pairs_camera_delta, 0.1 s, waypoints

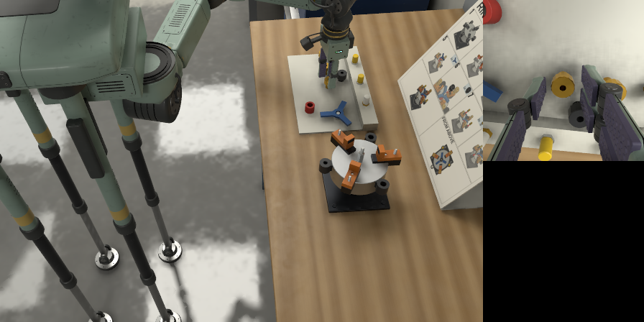R 236 -227 1386, 4 61 79, -18 -77 61, 37. Base. Camera 1009, -4 -61 -79

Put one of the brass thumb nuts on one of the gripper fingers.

position x=+0 y=+0 z=+0 grip=-23 | base forward=+0 left=+0 turn_left=+0.0
